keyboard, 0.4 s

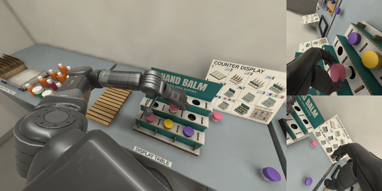R 423 215 60, 22 98 -1, 7 -1 100, 57, tips 15 11 124, 24 82 125, 7 83 125, -10 40 66, -21 39 60. L 155 439 322, 19 87 45, -92 0 38, 43, tips 15 -18 124, 24 -76 125, 6 -76 125, -10 -42 56, -22 -42 51. Base. Head 38 49. Camera 1474, 0 75 66, 100 0 0

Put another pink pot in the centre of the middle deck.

L> f24 w3 x15
